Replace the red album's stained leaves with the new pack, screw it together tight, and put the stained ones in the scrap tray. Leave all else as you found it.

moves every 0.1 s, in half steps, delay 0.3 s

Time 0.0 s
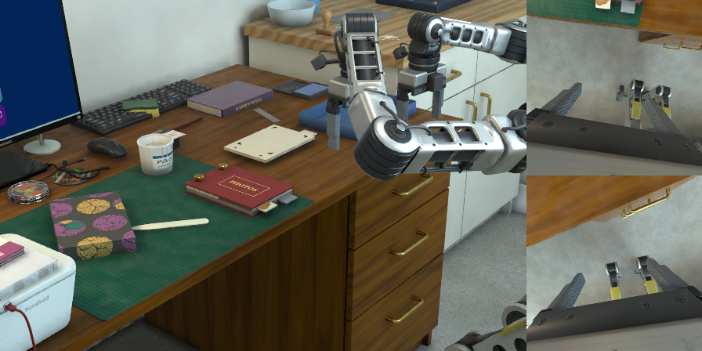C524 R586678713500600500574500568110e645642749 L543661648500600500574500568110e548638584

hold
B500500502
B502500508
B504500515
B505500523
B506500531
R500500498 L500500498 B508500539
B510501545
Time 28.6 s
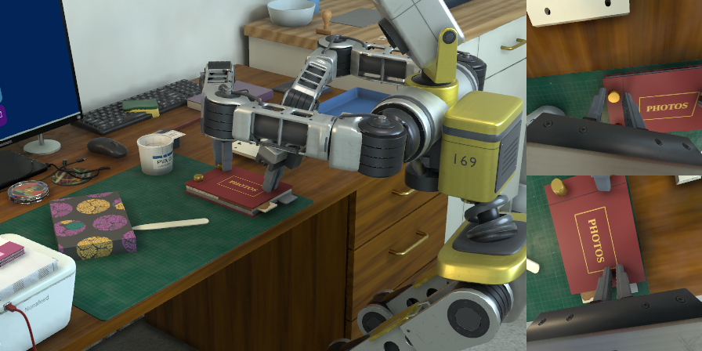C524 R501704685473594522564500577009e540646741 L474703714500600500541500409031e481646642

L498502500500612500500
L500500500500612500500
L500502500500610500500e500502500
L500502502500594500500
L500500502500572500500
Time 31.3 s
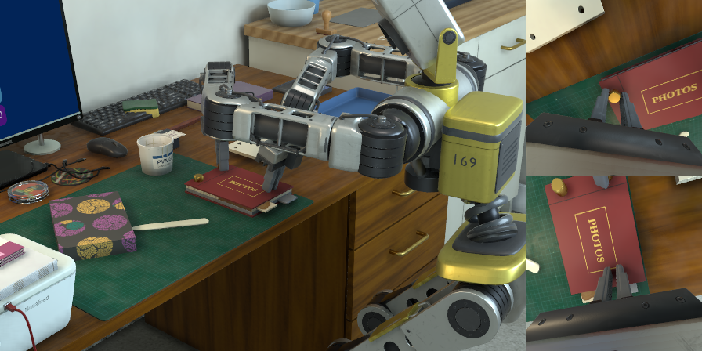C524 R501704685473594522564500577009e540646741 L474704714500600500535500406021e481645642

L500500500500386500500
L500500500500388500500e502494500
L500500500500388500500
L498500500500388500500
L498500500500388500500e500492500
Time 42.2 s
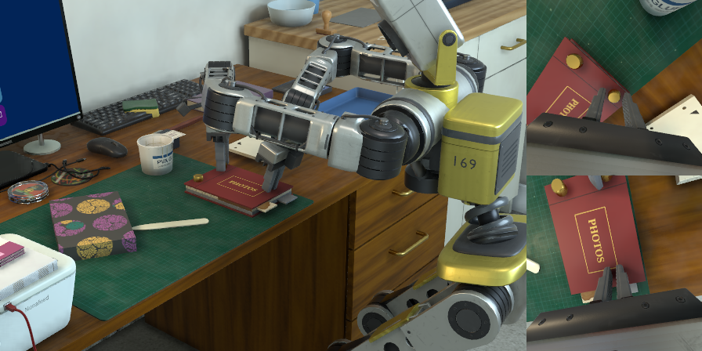C524 R501704685473594522564500577009e540646741 L474703714500600500525500597031e482642643

L500502500500608500500
L500500500500608500500e500502500
L498500500500608500500
L498500500500610500500
L500502500500610500500e500502502
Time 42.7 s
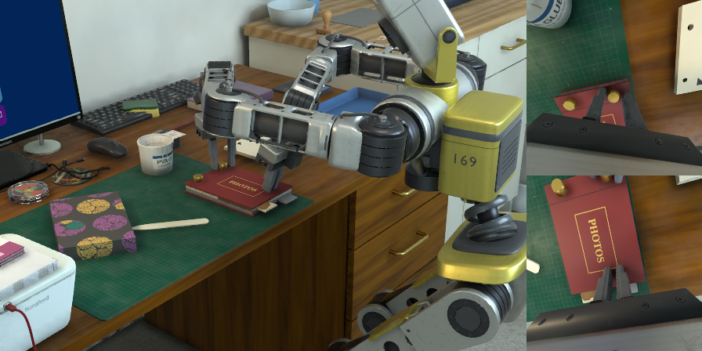C524 R501704685473594522564500577009e540646741 L475703714500600500595500531031e481644642

L498500500500608500500
L498498502500608500500
L500502500500608500500
L500502500500608500500e500500500
L500502498500608500500
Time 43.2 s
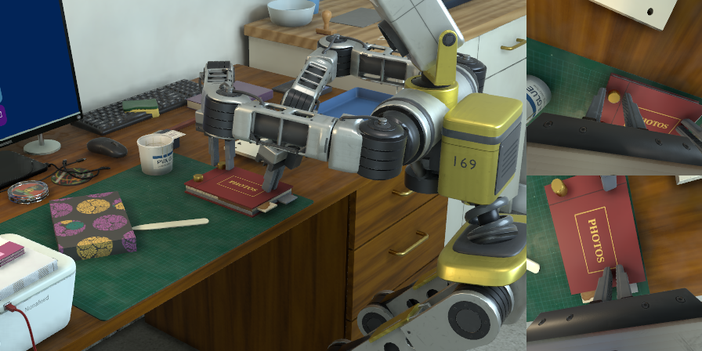C524 R501704685473594522564500577009e540646741 L474703714500600500577500436031e481645642

L500500500500608502500
L500500500500610500500
L500500502500610500500e500500502
L500502500500608500500
L500502500500604500500
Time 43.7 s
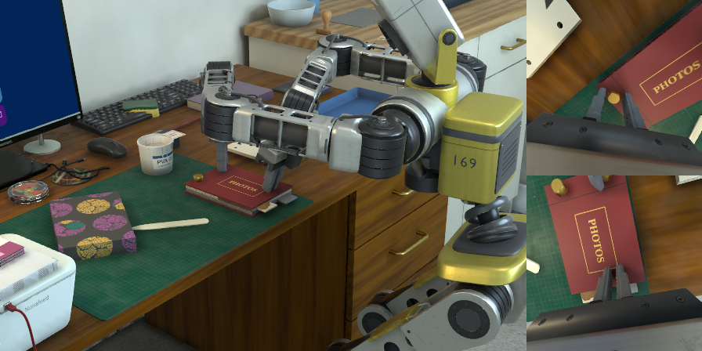C524 R501704685473594522564500577009e540646741 L474703714500600500487500401031e481646642

L498502500500590500500
L498500500500570500500e500496502
L500500500500540500500
hold
L500500500500502500500
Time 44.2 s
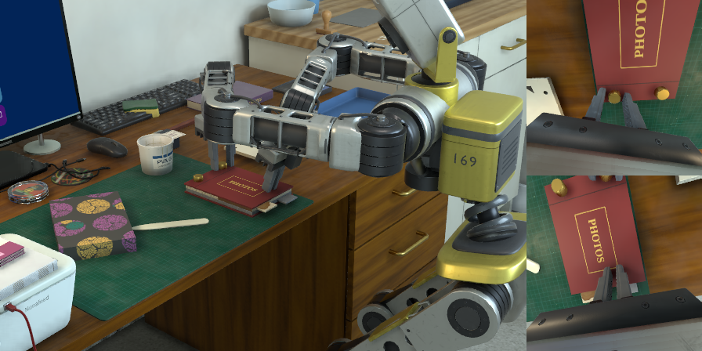C524 R501704685473594522564500577009e540646741 L474704714500600500413500450031e481647642

L498500500500500500469
hold
L500500500
hold
hold
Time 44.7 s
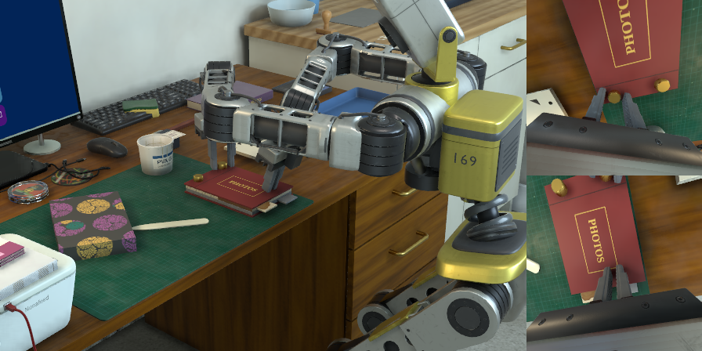C524 R501704685473594522564500577009e540645741 L474703714500600500408500461021e481646642

hold
L500500500500474500500
L500500500500444500500
L500500502500418500500
L500500502500400500500e502496500
L500500502500392500500
L500500502500392500500
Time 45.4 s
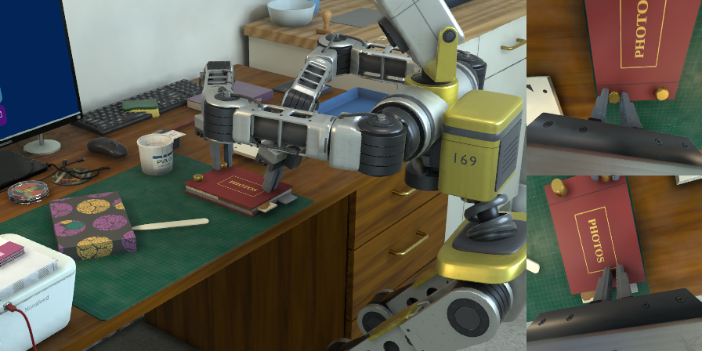C524 R501704685473594522564500577009e540645741 L474703714500600500422500437021e481647642

L500500502502392500500e500492498
L500500500500392500500
L500500500500392500500
L500500500500392500500
L500500502500390500500e500492502
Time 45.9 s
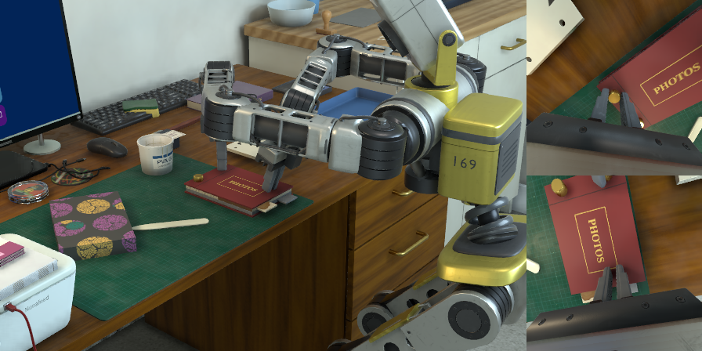C524 R501704685473594522564500577009e540646741 L474703714500600500510500400021e481646642

L500500502500390500500
L500498500500392500500
L500498500500392500500e502494500
L500498500500392500500
L500498500500390500500
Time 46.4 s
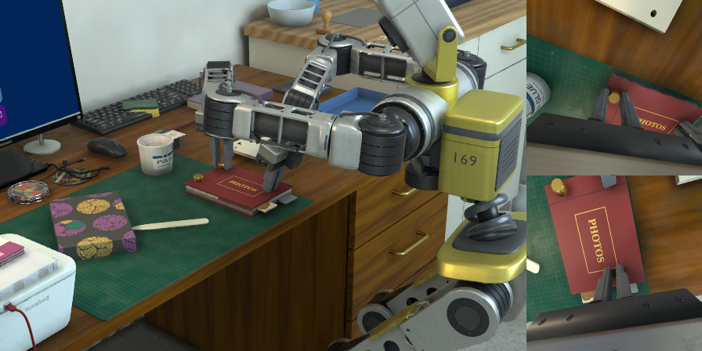C524 R501704685473594522564500577009e540645741 L474703714500600500589500455021e481644642

L500500500500390500500e500492500
L500500500500392500500
L500500500500392500500
L500500500500392500500e502492500
L500500500500392500500
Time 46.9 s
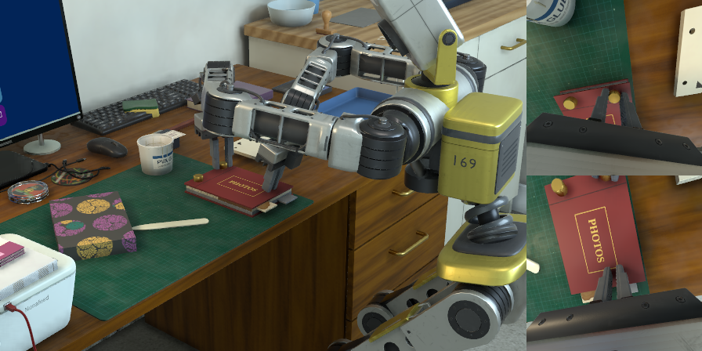C524 R501704685473594522564500577009e540646741 L474703714500600500585500552021e481643642

L500498500500390500500
L500498500500390500500
L500498500500392500500e502490502
L500498500500392500500
L500498500500392500500
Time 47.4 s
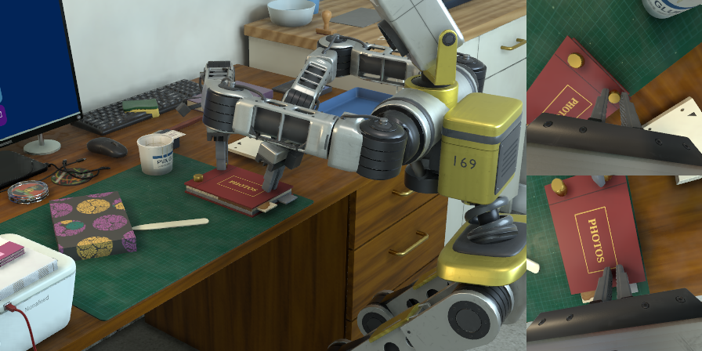C524 R501704685473594522564500577009e540646741 L474703714500600500502500600021e481642642

L500500500500392500500e502490502
L500502500500394500500
L500500502500408500500
L500500500500430500500
L500494500500460500500e502488500
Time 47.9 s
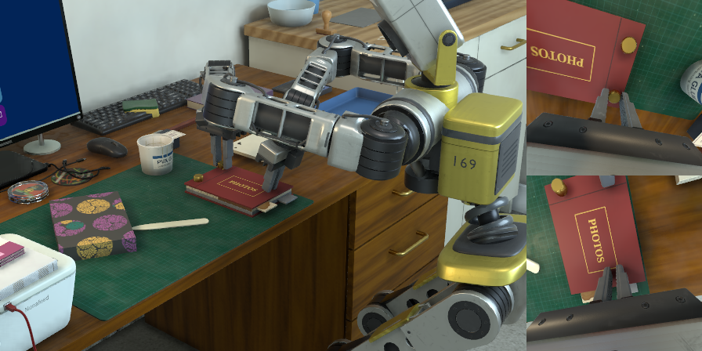C524 R501704685473594522564500577009e540646741 L474703714500600500417500555021e482640643

L500488500
L500486500
L500490500
L498494500
hold
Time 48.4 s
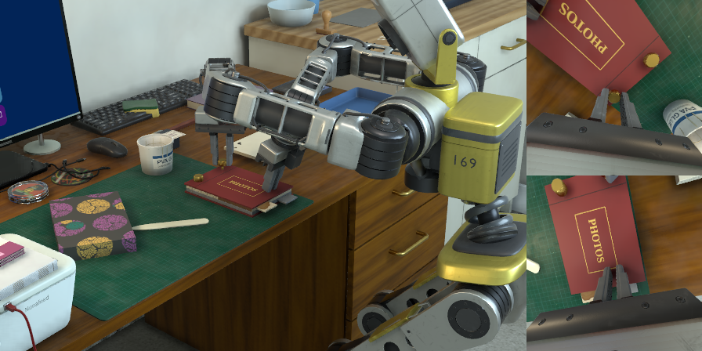C524 R501704685473594522564500577009e540646741 L475701714500600500401500515021e482637643

L500500500
hold
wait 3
L494498503500518500500
L489498506500542500500
L483500508500566500500
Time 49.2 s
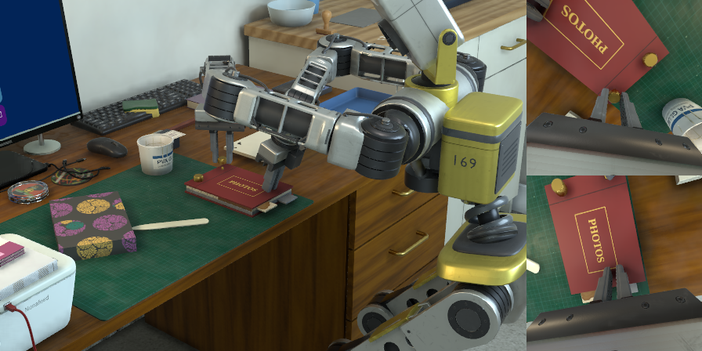C524 R501704685473594522564500577009e540646741 L475700714500600500401500516021e482637643

L479500511500582500500
L477498511500588500500e506508515
L478498513500590500500
L476498513500592500500
L476498513500592500500
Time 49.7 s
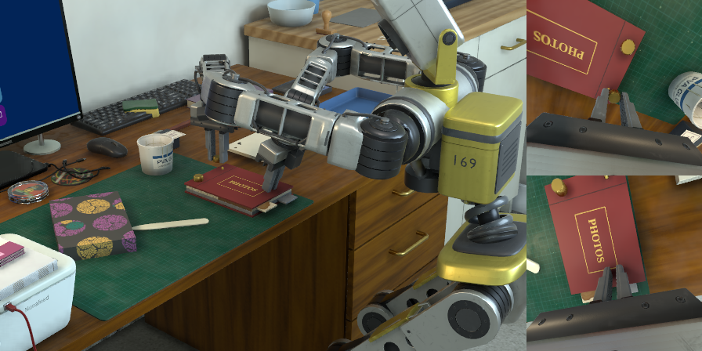C524 R501704685473594522564500577009e540646741 L471700716500600500418500557021e483639645

L476500513500592500500e511506521
L475502511500590500500
L479508509500578500500
L483518508500560500500
L491534505500536500500
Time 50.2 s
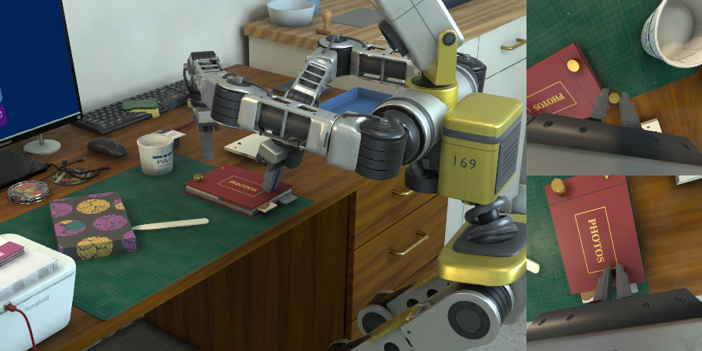C524 R501704685473594522564500577009e540646741 L465699719500600500488500599021e485642650

L496548503500516502500
L498542500
L498528500500502500515
L498514500
L500506502
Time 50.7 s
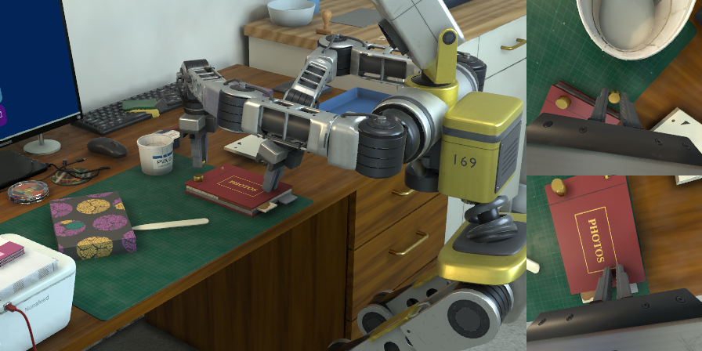C524 R501704685473594522564500577009e540646741 L461706721500600500534500594021e487647654

hold
hold
hold
L500486500
L502470498
L502450498500502500500e499468494
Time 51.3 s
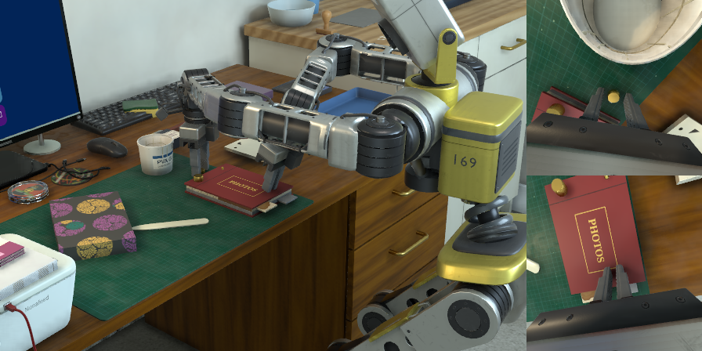C524 R501704685473594522564500577009e540646741 L461710721500600500534500594036e487649654

L501444496500506500500
L500456486500524500500
L500478472500544498500
L498492458500564500500
L499498450500580500508e471490439
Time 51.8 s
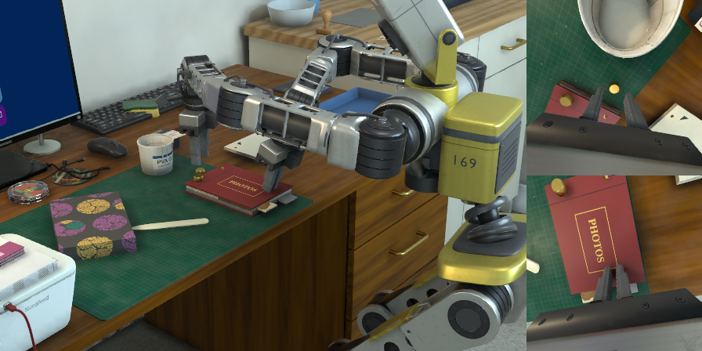C524 R501704685473594522564500577009e540646741 L461701720500600500536500593036e487644653

L499500446500586500500
L499500448500586498500
L499500450500584498500
L500500456500578500500
L499500466498558500500e491496467
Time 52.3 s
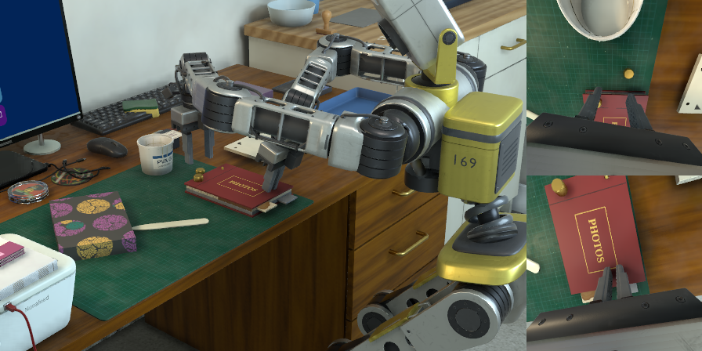C524 R501704685473594522564500577009e540646741 L461697709499600500583500555044e480641639

L501500478498536500500
L501500490500518500500
hold
hold
hold
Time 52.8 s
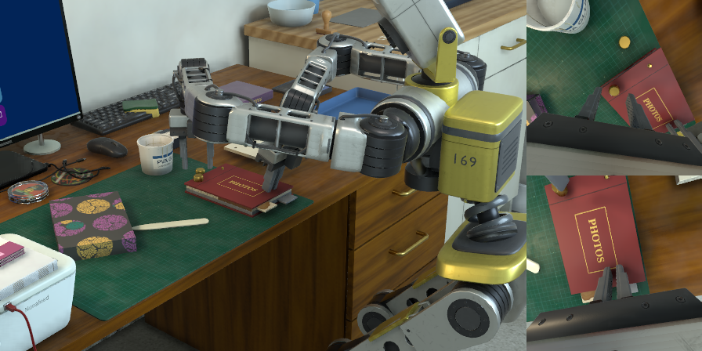C524 R501704685473594522564500577009e540646741 L461697699500600500600500498044e477641628

hold
L500514500
L500528500
L498532500
L498526500
L498516500
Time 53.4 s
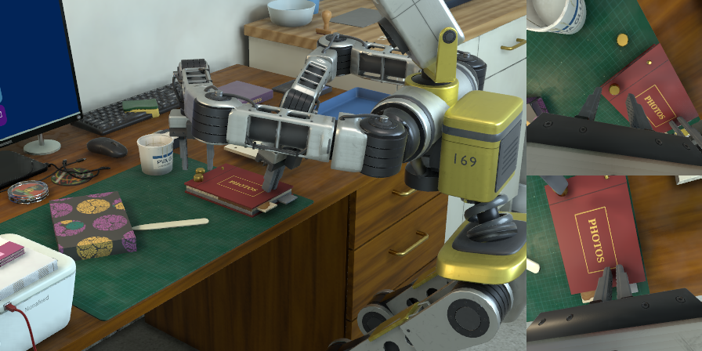C524 R501704685473594522564500577009e540646741 L461698699500600500600500496044e477642628

hold
hold
L500500500500500500460
L500500500500500500460
L500500500500500500461
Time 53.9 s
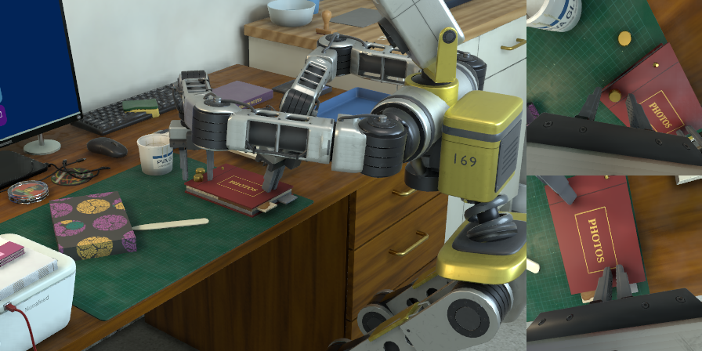C524 R501704685473594522564500577009e540646741 L461704699500600500600500496044e476645628

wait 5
L496500501
hold
hold
L496502501500474500500
L496502501500446500500e502494500
L496502501500420500500
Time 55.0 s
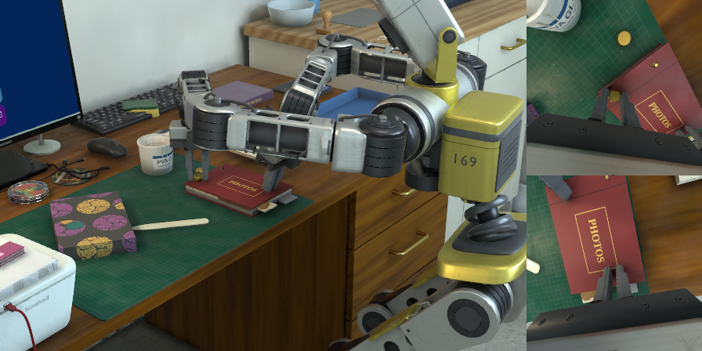C524 R501704685473594522564500577009e540646741 L461704699500600500600500496021e476645628

L496502501500404500500
L496502501500396500500
L496502501500394500500e500492502
L496502501500394500500
L496502501500396500500
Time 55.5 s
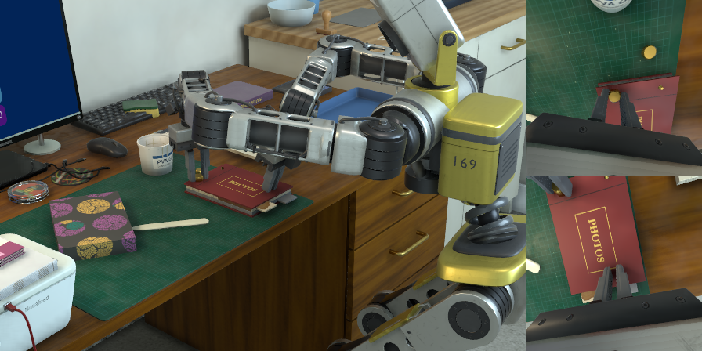C524 R501704685473594522564500577009e540646741 L461704699500600500583500555021e477644628

L496502501500396500500e500494502
L496502501500394500500
L496502501500394502500
L496502501500394502500e502494500
L496502499500394500500
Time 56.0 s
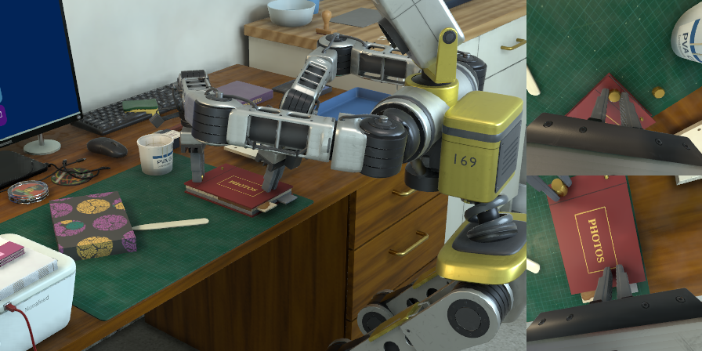C524 R501704685473594522564500577009e540646741 L462704699501600500503500600021e477642629

L496504499500394500500
L496502499498396500500e502490502
L496502499498398500500
L496502499498412500500
L496502499500432500514
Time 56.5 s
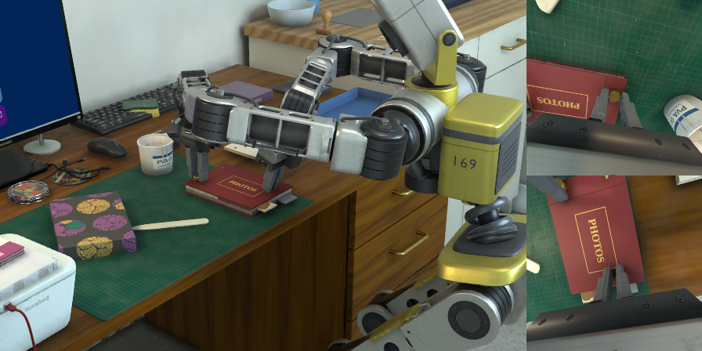C524 R501704685473594522564500577009e540646741 L462704699500600501419500559021e477641629

L498502498500460500510
L498502498
hold
hold
hold
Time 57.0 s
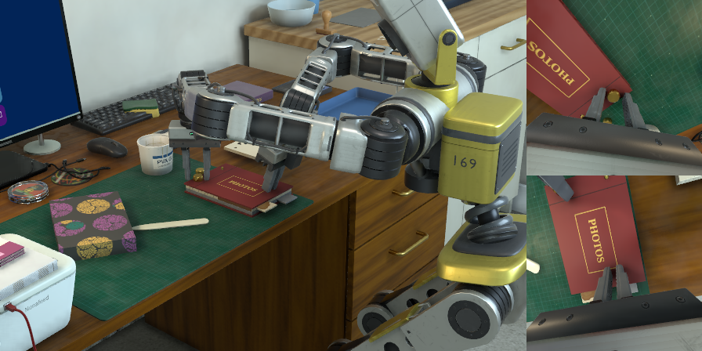C524 R501704685473594522564500577009e540646741 L461704699500600501400500503031e477640629

hold
hold
hold
L502502500
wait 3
L498500500500526500500e500496502
L500500500500558500500
L500500502500586500500
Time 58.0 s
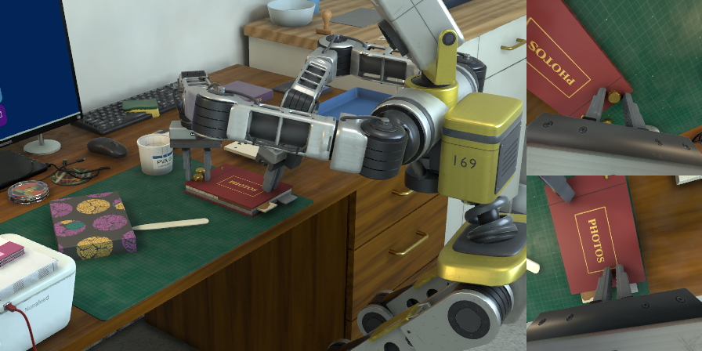C524 R501704685473594522564500577009e540646741 L461704699500600500400500503031e477640629

L500500500500602500500
L500500500500610500500e500504500
L500500500500612500500
L500500500500614500500
L500502500500612500500e500504498
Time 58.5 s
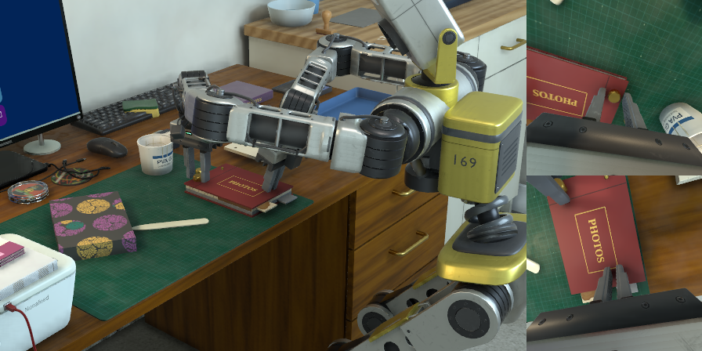C524 R501704685473594522564500577009e540646741 L461704699500600500424500565031e477641629

L500502500500612500500
L500500500500612500500
L498500500500612500500e500504498
L500500500500614500500
L500500500500614500500
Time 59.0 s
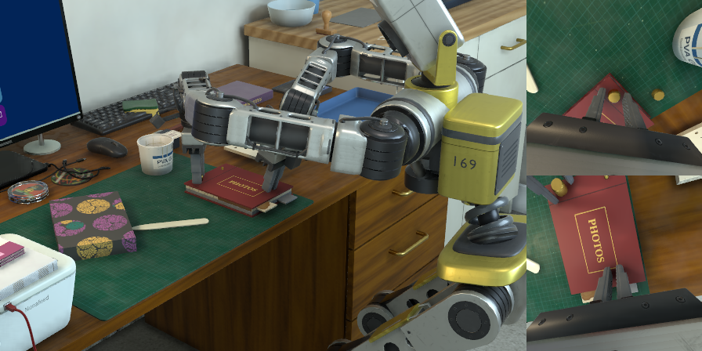C524 R501704685473594522564500577009e540646741 L462704699500600500519500598031e477642629

L500502500500612500500e500504498
L498502500500612500500
L500500500500612500500
L500500500500612500500e500502500
L500502502500612500500
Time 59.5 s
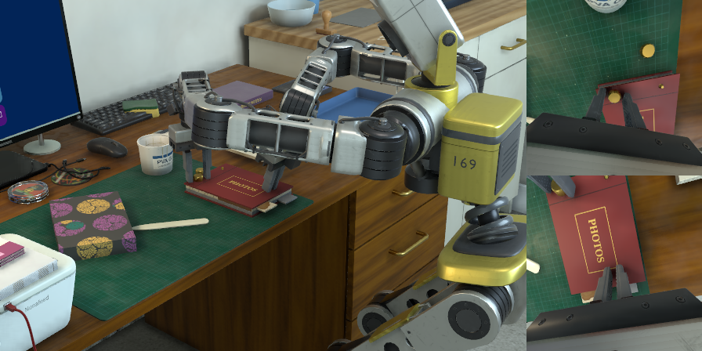C524 R501704685473594522564500577009e540646741 L461704699500600500594500533031e477644628

L500502502500612500500
L500502500500614500500e500502500
L498500498500614502500
L498498500500612502500
L500500500500612500500e500502498
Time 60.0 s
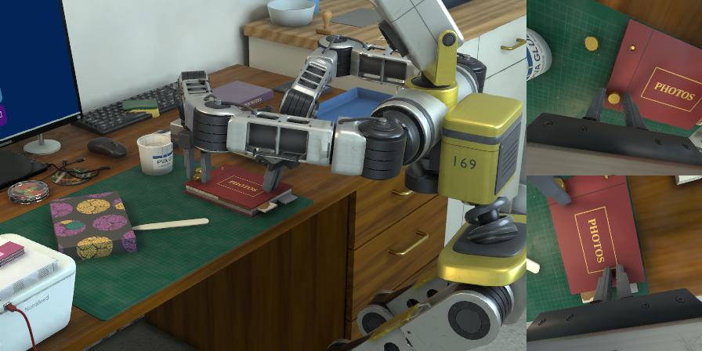C524 R501704685473594522564500577009e540646741 L462704699501600500576500435031e477646629

L500500500500612500500
L500500500500612500500
L498502500500612500500e500502500
L498502500500612500500
L500500500500610500500
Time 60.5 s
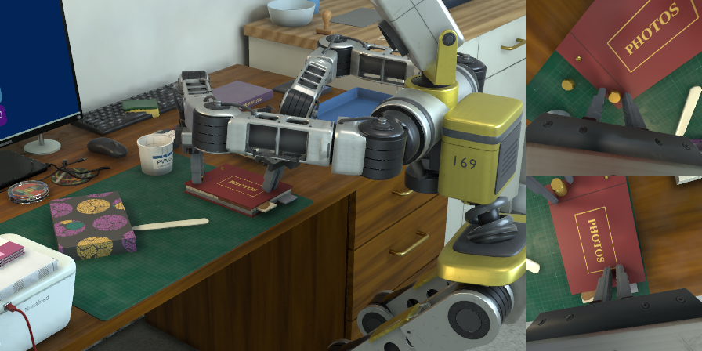C524 R501704685473594522564500577009e540646741 L461704699500600500482500402031e476646628

L500500500500594500500
L500500500500574500500e500496500
L500500500500542500500
hold
hold
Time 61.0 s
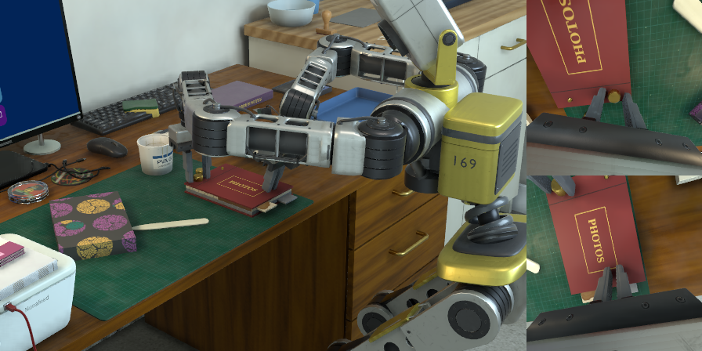C524 R501704685473594522564500577009e540646741 L461704699500600500410500457031e476647628

L500500500500500500469
hold
hold
hold
hold
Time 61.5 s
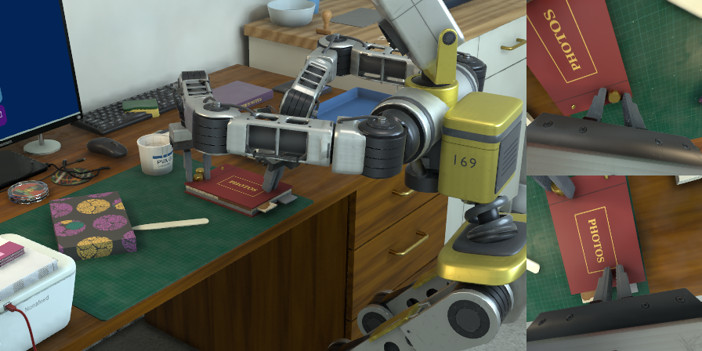C524 R501704685473594522564500577009e540646741 L461704699500600500405500469021e476647628

hold
L500500500500472500500
L500500500500440500500
L500500500500414500500
L500500500500398500500e500494502
L500500500500390500500
L498500500500388500500
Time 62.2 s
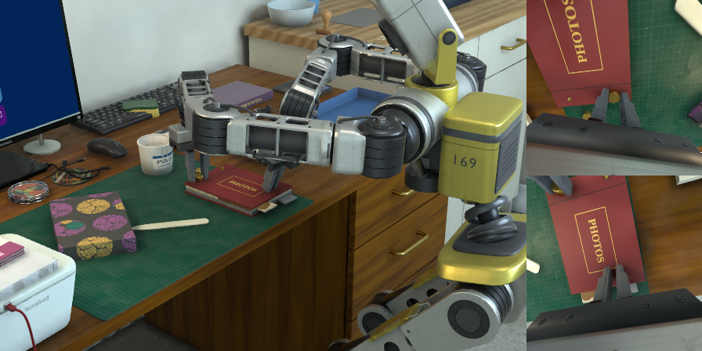C524 R501704685473594522564500577009e540646741 L461704699500600500418500443021e476647628

L498500500500388500500e500496502
L500500500500386500500
L500500500500386500500
L500500500500388500500e500494502
L500500500500388500500
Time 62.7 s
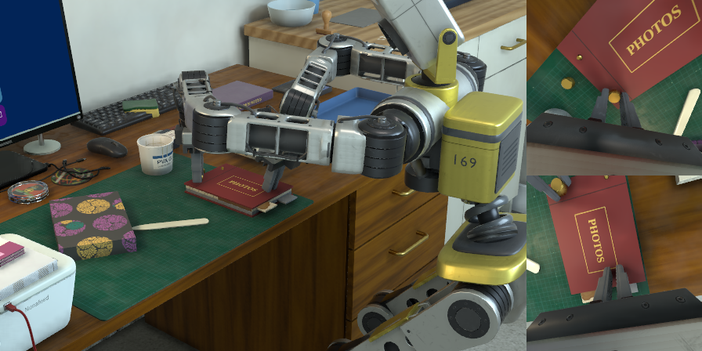C524 R501704685473594522564500577009e540646741 L461704699500600500506500400021e476646628

L500500500500388500500
L500500500500388500500e500494502
L500500500500386500500
L500500500500386500500
L500500500500388500500e500494502
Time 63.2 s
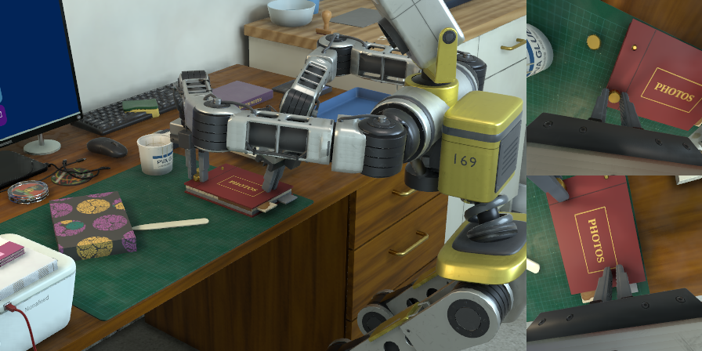C524 R501704685473594522564500577009e540646741 L461704699500600500589500455021e476645628

L500500500500388500500
L500500500500388500500
L500500500500386500500e502494500
L500500500500386500500
L500500500500388500500
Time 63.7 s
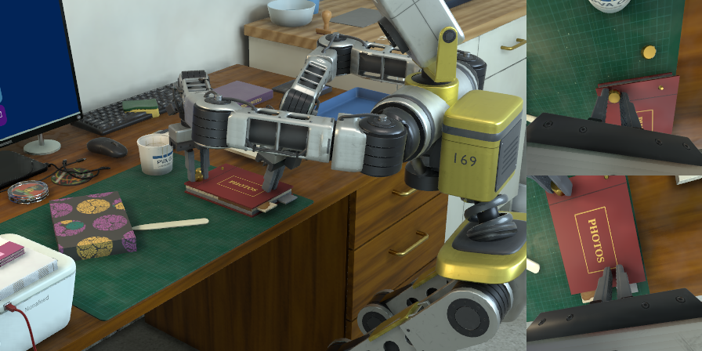C524 R501704685473594522564500577009e540645741 L461704699500600500584500555021e477644628

L500500500500388500500e500490500
L500500500500388500500
L500500500500388500500
L500500500500386500500e502492500
L500500500500386500500
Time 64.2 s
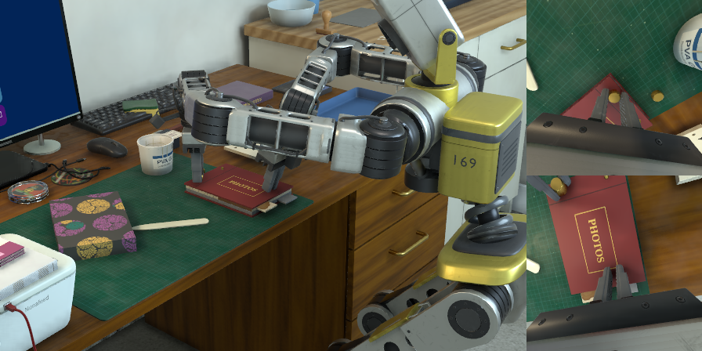C524 R501704685473594522564500577009e540646741 L461704699500600500495500600021e477642629

L500498500500388500500
L500498500500392500500e502490500
L500498500500406500500
L500500500500426500515
L500500500500458500510
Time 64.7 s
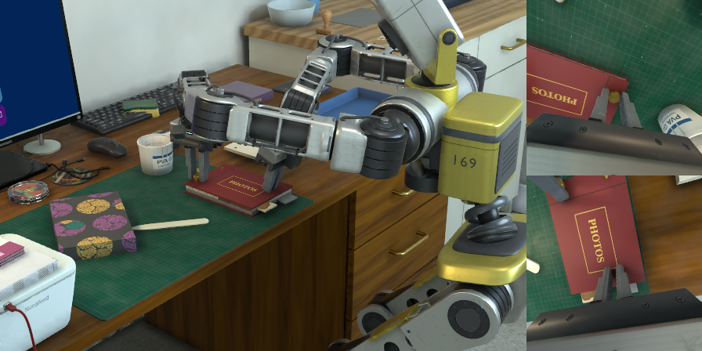C524 R501704685473594522564500577009e540646741 L461704699500600500411500546021e477641629

hold
hold
hold
hold
L498500500500528500500
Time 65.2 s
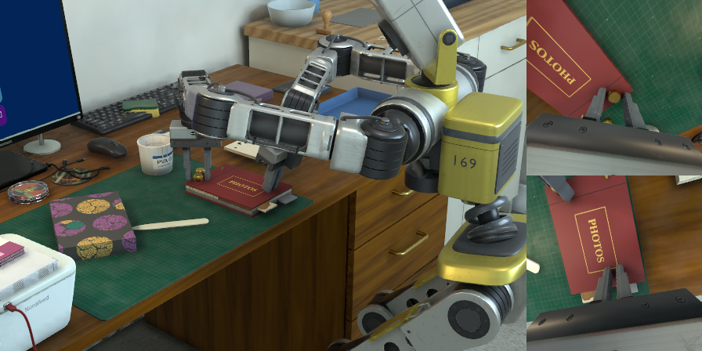C524 R501704685473594522564500577009e540646741 L461704699500600500400500503031e477640629

L500500500500558500500
L500500498500584500500e498502500
L500500500500602500500
L500502500500612500500
L500502500500612500500e500506500
L498502500500612500500
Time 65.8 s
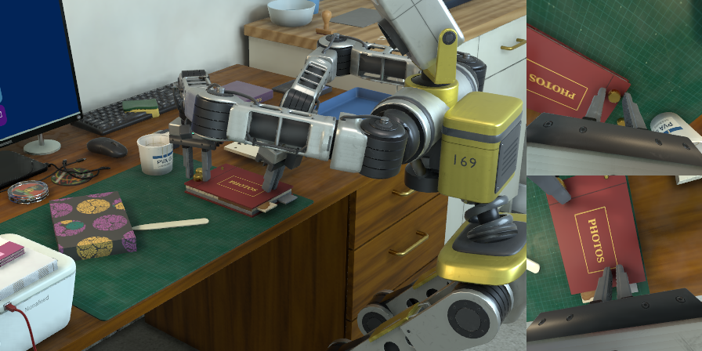C524 R501704685473594522564500577009e540646741 L461703699500600500413500549031e477640629

L498500502500612500500
L498500500500612500500e498504502
L500500500500614500500
L500502500500614500500
L500502500500612500500e500504500
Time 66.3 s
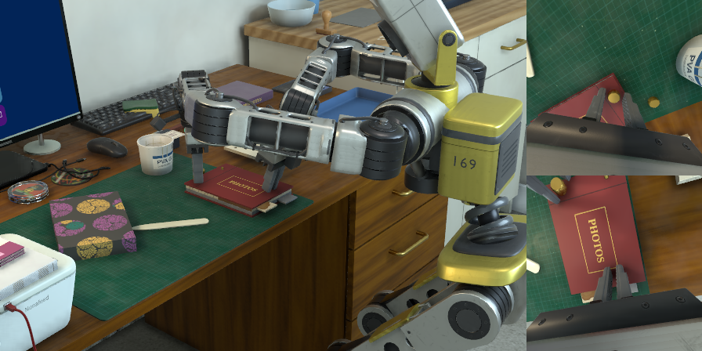C524 R501704685473594522564500577009e540646741 L461704699500600500498500600031e477643628

L500500498500612500500
L500500500500612500500
L500502500500612500500e500504500
L500502500500612500500
L500500500500614500500
